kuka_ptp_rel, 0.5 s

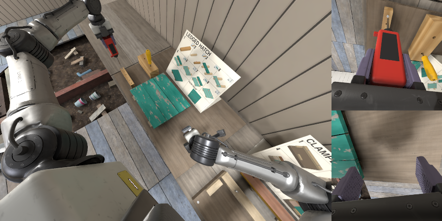R joints 79 23 -98 134 56 -83 -51, 337 -6 192, 25 19 -95, -24 -94 -25, 94. L joints 88 80 -89 67 97 -93 61, 442 678 268, -3 -13 -99, 96 -27 1, 42. Torso joints 349. Base. Head 41 68. Camera 203 38 713, 28 25 -93, 66 -75 0

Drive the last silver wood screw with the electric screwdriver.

R: PTP_REL {A1 0.00, A2 0.10, A3 -0.03, A4 0.12, A5 0.00, A6 -0.03, A7 0.01}
L: PTP_REL {A1 -2.24, A2 -0.03, A3 -0.48, A4 0.17, A5 0.73, A6 2.59, A7 -0.15}
L: GRIP(31.0)
